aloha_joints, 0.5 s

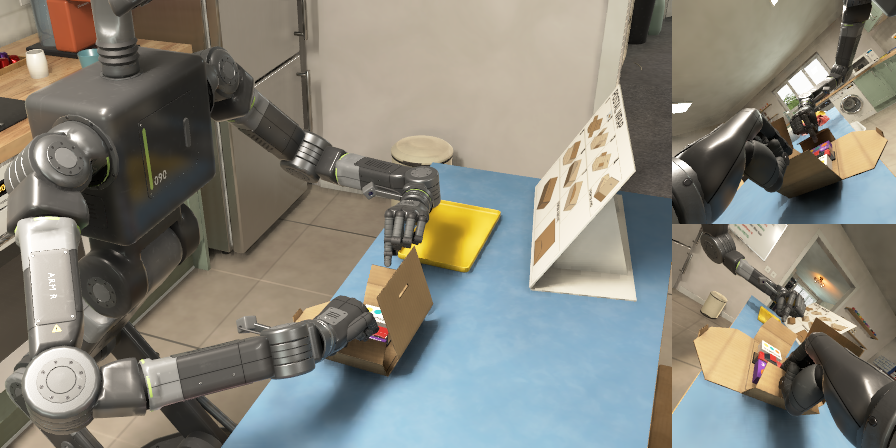R joints 41 45 -60 100 113 -37 -65, 419 -44 42, 9 51 -85, 15 84 52, 0, tips 21 44 80, 17 49 125, 6 44 75, -10 40 66, -22 38 60. L joints 21 39 -22 90 129 -67 -84, 422 127 93, 8 -78 -62, -7 62 -78, 0, tips 21 -44 80, 17 -47 124, 6 -44 74, -10 -40 66, -22 -38 59. Torso joints 322. Base. Camera 834 -1014 869, -36 79 -50, 92 39 -3
[0.361, 0.673, -0.389, 1.568, 2.247, -1.166, -1.469, 0.00, 0.021, -0.044, 0.080, 0.017, -0.047, 0.124, 0.006, -0.044, 0.074, -0.010, -0.040, 0.066, -0.022, -0.038, 0.059, 0.717, 0.783, -1.045, 1.744, 1.974, -0.650, -1.132, 0.00, 0.021, 0.044, 0.080, 0.017, 0.049, 0.125, 0.006, 0.044, 0.075, -0.010, 0.040, 0.066, -0.022, 0.038, 0.060, 0.322, 0.000, 0.000, 0.000]

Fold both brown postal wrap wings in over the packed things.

[0.351, 0.670, -0.382, 1.541, 2.250, -1.187, -1.496, 0.00, 0.021, -0.044, 0.080, 0.017, -0.048, 0.125, 0.006, -0.044, 0.075, -0.010, -0.040, 0.066, -0.022, -0.038, 0.059, 0.795, 0.795, -1.129, 1.763, 1.847, -0.658, -0.979, 0.00, 0.021, 0.045, 0.080, 0.018, 0.043, 0.123, 0.006, 0.043, 0.074, -0.010, 0.040, 0.066, -0.022, 0.038, 0.060, 0.322, 0.000, 0.000, 0.000]
